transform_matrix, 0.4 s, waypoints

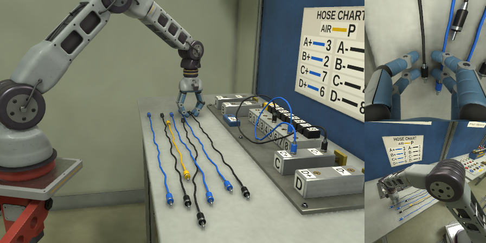R 797 -409 15, -1 0 -100, -44 90 0, 19, tips 18 -18 147, 18 18 146, -18 18 146, -18 -17 146. Base. Camera -469 -620 402, 93 18 -32, 19 -98 0
matrix: -0.900 -0.437 -0.007 0.797 -0.437 0.900 -0.002 -0.409 0.007 0.001 -1.000 0.015; gripper: 0.019; thumb: 0.018 -0.018 0.147; index: 0.018 0.018 0.146; middle: -0.018 0.018 0.146; ring: -0.018 -0.017 0.146
base: 0.000 0.000 0.000

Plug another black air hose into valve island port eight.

matrix: -0.900 -0.436 -0.007 0.797 -0.436 0.900 -0.003 -0.408 0.008 0.000 -1.000 0.013; gripper: 0.013; thumb: 0.018 -0.013 0.147; index: 0.018 0.013 0.146; middle: -0.018 0.014 0.146; ring: -0.018 -0.013 0.146
